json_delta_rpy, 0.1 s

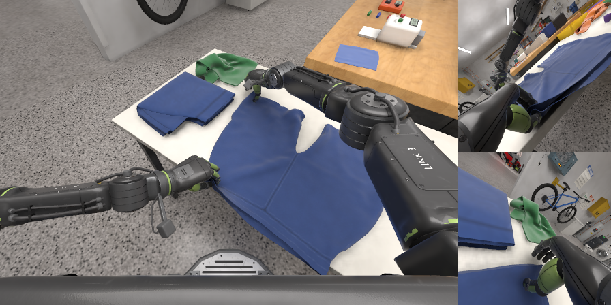R 743 -91 26, 21 9 -97, 90 37 23, 49, tips 15 15 125, 21 79 126, 4 79 125, -13 79 122, -28 81 110. L 340 48 33, 24 -33 -91, -52 75 -40, 0, tips 16 -41 123, 22 -56 125, 4 -54 125, -13 -50 122, -28 -52 109. Base. Head 0 55. Camera 95 1 534, 57 0 -82, 0 -100 0

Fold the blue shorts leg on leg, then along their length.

{"right": {"position": {"x": -1.6, "y": -1.5, "z": -0.6}, "rotation": {"roll": -0.5, "pitch": 0.6, "yaw": -0.5}, "grip": 0.45, "thumb": {"thumb_x": -0.1, "thumb_y": 5.2, "thumb_z": 0.0}, "index": {"index_x": 0.0, "index_y": -5.2, "index_z": 0.0}, "middle": {"middle_x": 0.0, "middle_y": -5.1, "middle_z": 0.0}, "ring": {"ring_x": 0.0, "ring_y": -4.6, "ring_z": 0.0}, "little": {"little_x": 0.0, "little_y": -3.4, "little_z": 0.1}}}
